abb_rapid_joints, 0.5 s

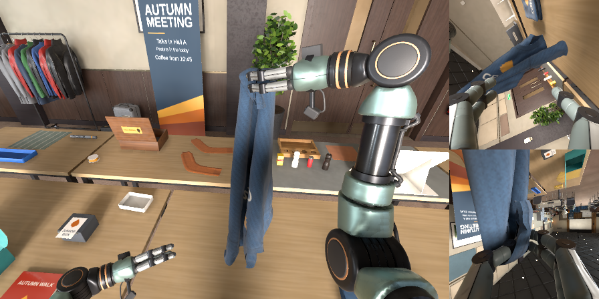R joints 64 -6 99 52 -95 -105, 609 -11 1590, 49 84 -23, -86 51 0, 1, tips 0 -7 143, 12 10 145, -12 11 145. L joints -7 30 88 121 -60 -129, 499 216 1101, 51 -86 -5, 43 30 -85, 91, tips 0 55 146, 12 -54 147, -12 -54 147. Torso joints 916. Base. Head 6 32. Camera 144 10 1700, 85 8 -53, 10 -100 0
T_ROB_R: MoveAbsJ [64.1,-5.6,99.2,51.6,-95.1,-105.1], vmax, fine, tool0;
T_ROB_R: g_MoveTo 0.6;
T_ROB_R: Set_thumb [0.0,-7.3,142.8];
T_ROB_R: Set_index [11.5,10.0,145.0];
T_ROB_R: Set_middle [-11.5,10.8,145.5];
T_ROB_L: MoveAbsJ [-6.6,29.6,88.3,121.2,-59.9,-129.4], vmax, fine, tool0;
T_ROB_L: g_MoveTo 91.4;
T_ROB_L: Set_thumb [0.0,54.9,146.0];
T_ROB_L: Set_index [11.5,-53.6,147.0];
T_ROB_L: Set_middle [-11.5,-53.6,147.0];
Set_torso [915.6];
Set_base [0.0,0.0,0.0];
Set_head [5.7,31.6];

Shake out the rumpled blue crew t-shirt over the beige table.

T_ROB_R: MoveAbsJ [72.7,-4.6,87.1,49.0,-104.4,-108.2], vmax, fine, tool0;
T_ROB_R: g_MoveTo 0.0;
T_ROB_R: Set_thumb [0.0,12.4,131.5];
T_ROB_R: Set_index [11.5,-6.6,137.2];
T_ROB_R: Set_middle [-11.5,-6.5,137.1];
T_ROB_L: g_MoveTo 91.9;
T_ROB_L: Set_thumb [0.0,54.8,146.0];
T_ROB_L: Set_index [11.5,-53.5,147.0];
T_ROB_L: Set_middle [-11.5,-53.5,146.9];
